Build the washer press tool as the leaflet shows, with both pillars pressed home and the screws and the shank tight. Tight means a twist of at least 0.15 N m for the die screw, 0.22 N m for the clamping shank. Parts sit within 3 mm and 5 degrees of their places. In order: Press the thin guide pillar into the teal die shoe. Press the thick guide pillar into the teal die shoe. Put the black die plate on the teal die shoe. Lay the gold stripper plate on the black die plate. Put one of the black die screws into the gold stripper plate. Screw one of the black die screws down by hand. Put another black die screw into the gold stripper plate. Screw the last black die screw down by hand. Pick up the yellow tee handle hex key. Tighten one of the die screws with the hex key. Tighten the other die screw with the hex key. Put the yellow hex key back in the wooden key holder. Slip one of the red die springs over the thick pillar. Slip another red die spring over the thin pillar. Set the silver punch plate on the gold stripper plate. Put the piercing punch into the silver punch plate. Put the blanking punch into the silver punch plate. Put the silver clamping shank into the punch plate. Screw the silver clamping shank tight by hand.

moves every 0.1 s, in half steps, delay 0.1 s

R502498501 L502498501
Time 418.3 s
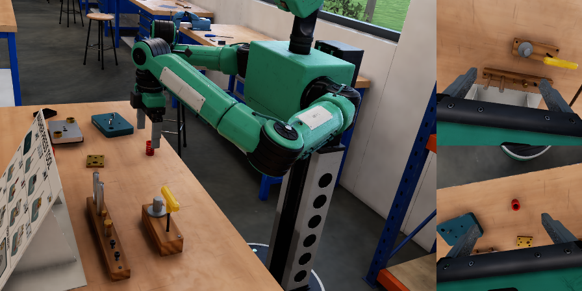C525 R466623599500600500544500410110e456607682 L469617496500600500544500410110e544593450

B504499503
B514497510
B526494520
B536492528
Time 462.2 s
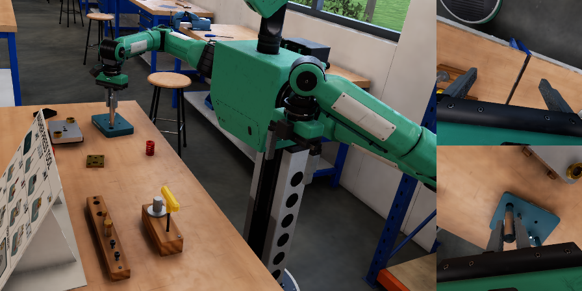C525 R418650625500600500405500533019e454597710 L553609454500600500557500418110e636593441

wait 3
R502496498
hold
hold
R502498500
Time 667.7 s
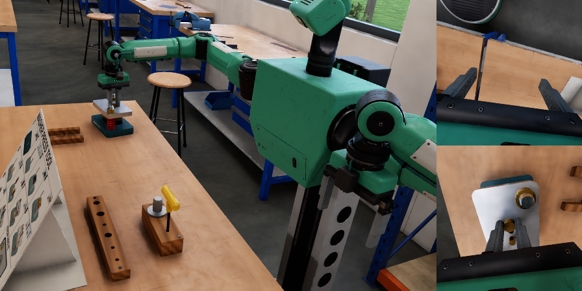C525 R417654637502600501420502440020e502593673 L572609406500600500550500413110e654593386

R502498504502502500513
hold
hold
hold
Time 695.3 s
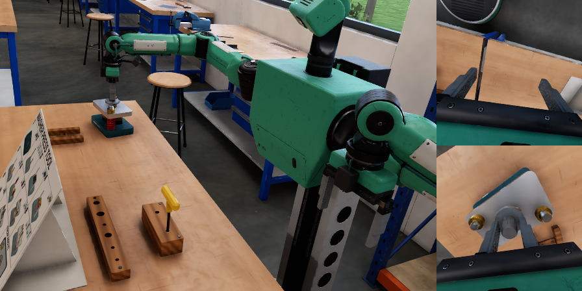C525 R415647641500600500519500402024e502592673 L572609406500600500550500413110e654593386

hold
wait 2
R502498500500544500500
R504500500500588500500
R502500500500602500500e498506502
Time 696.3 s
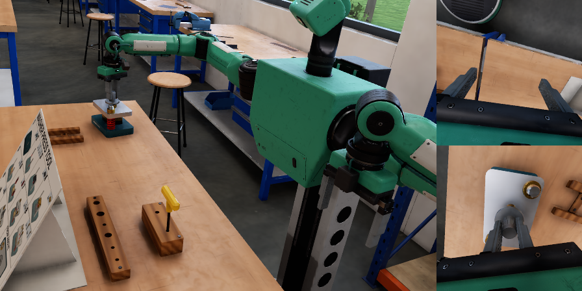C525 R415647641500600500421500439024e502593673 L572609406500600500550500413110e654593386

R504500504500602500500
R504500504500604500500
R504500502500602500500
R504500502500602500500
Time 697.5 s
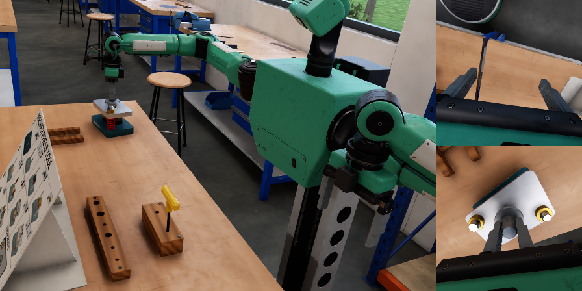C525 R414647641500600500502500600024e502592673 L572609406500600500550500413110e654593386

R508500501500602498500
R508498499500602498500
R508498499500602498500e498506500
R508498499500602498500e498508502
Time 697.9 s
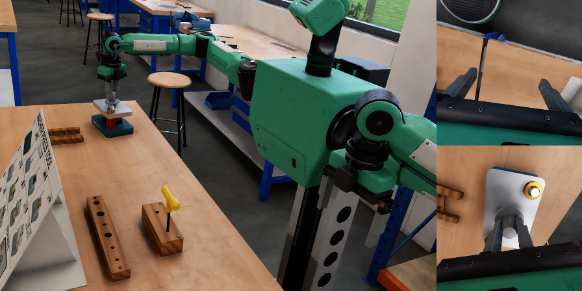C525 R415647641499600500578500563024e503592673 L572609406500600500550500413110e654593386

R508498499500602498500
R508498499500602498500
R508498499500602498500
R506498498500602498500
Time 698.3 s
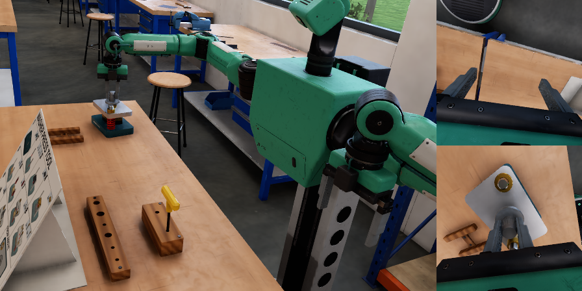C525 R415647641500600500599500489024e503592673 L572609406500600500550500413110e654593386

R506498498500600498500
R506498498500602500500
R506498500500594500500
R504498500500560498500
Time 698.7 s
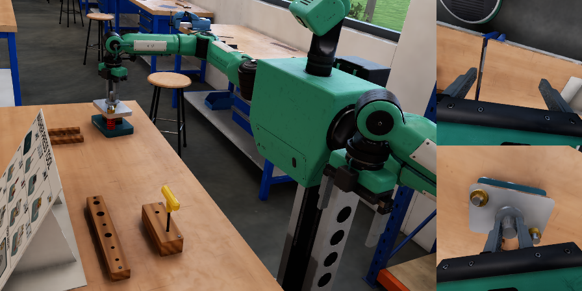C525 R415647641500600500565500424024e503592673 L572609406500600500550500413110e654593386

hold
hold
R506498500500500500500
hold
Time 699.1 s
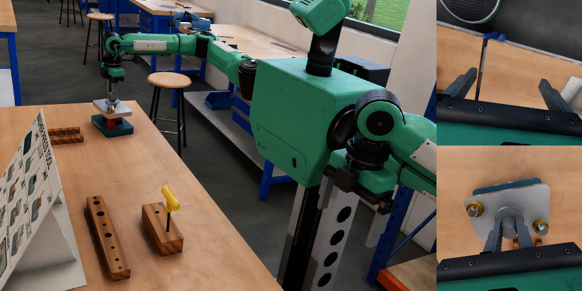C525 R415647641500600500558500418024e503592673 L572609406500600500550500413110e654593386

R504498500
R504498500500498500514
R504498500500498500510
hold
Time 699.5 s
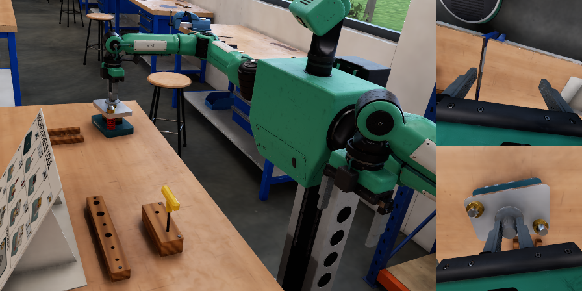C525 R415647641500600500558500419038e503592673 L572609406500600500550500413110e654593386

hold
R502498500500494500500
R502498498500458500500e496508500
R502498498500418500500
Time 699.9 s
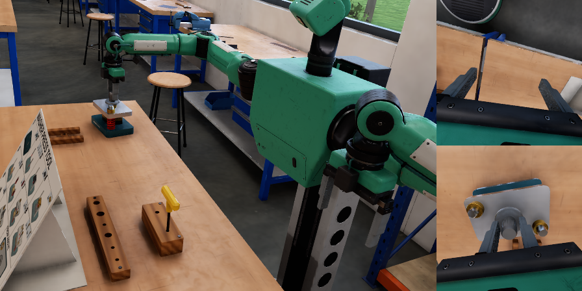C525 R415647641500600500563500423034e503592673 L572609406500600500550500413110e654593386

R502496498500402500500
R502496500500398500500
R502498500500398500500
R502500500500398500500
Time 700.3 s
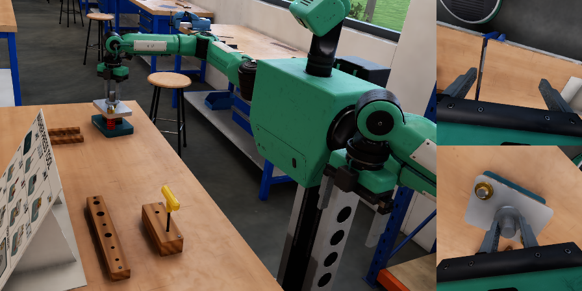C525 R415647641500600500600500495034e503592673 L572609406500600500550500413110e654593386

R502498500500398500500
R502498500500398500500
R502498500500398500500e498506500
R502498500500398500500e498508500
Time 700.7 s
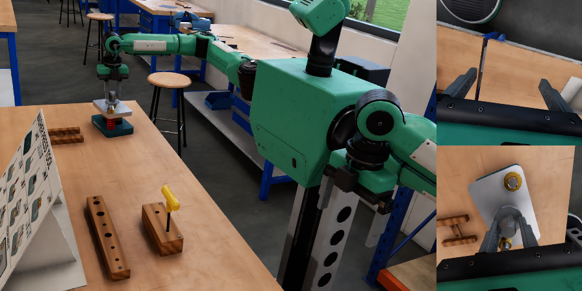C525 R415647641501600500580499560034e502592673 L572609406500600500550500413110e654593386

R502498500500398500500
R502498500500398500500
R502498500498398500500
R502498500498398500500
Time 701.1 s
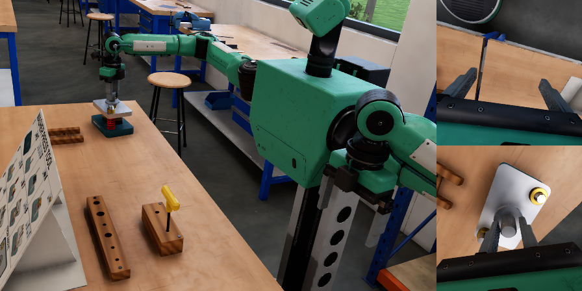C525 R415647641501600500505500600034e502593673 L572609406500600500550500413110e654593386

R502498500500400502500
R504498500500398502500
R504496502500398500500
R502496500500398500500
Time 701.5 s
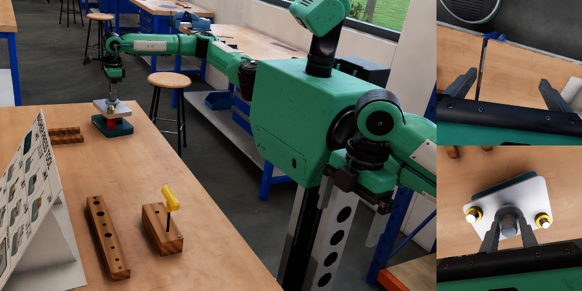C525 R415647641500600500441500581034e503592673 L572609406500600500550500413110e654593386

R502498500500398500500e498508500 Le498498500
R502498500500398500500
R502496500500398500500
R502498500500400500500
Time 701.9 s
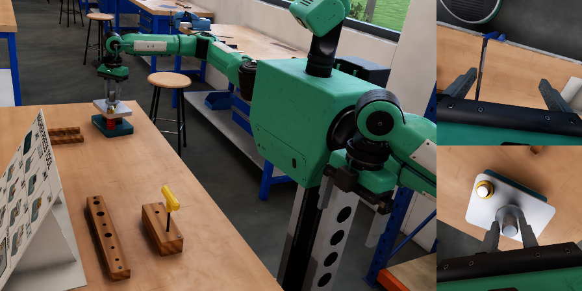C525 R415647641500600500401500516034e503593673 L572609406500600500550500413110e654593386

R502498500500398500500
R502498498500398500500
R502498498500398500500
R502498500500398500500
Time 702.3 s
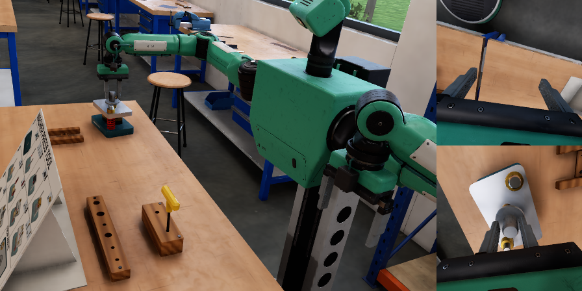C525 R415647641500600500419500442034e503592673 L572609406500600500550500413110e654593386

R502498500500398500500
R502498500500398500500e498506500 Le498498500
R502498500500398500500e498508500
R502498500500406500500
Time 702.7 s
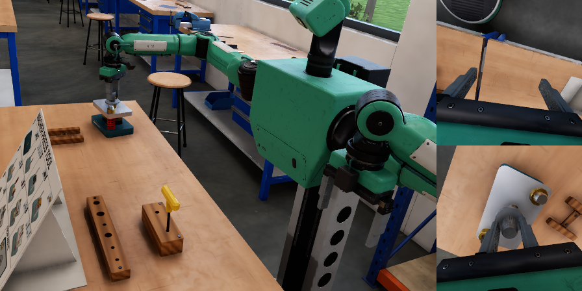C525 R415647641500600500493500400034e503593673 L572609406500600500550500413110e654593386

R502498500500442500500
R502498500500480500500
hold
R502498498500502500466
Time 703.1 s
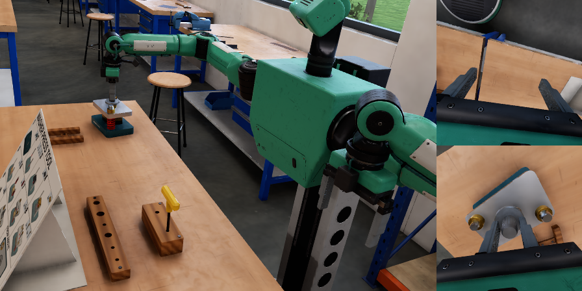C525 R415647641500600500519500402034e503593673 L572609406500600500550500413110e654593386

hold
R502496500500500500500
hold
hold
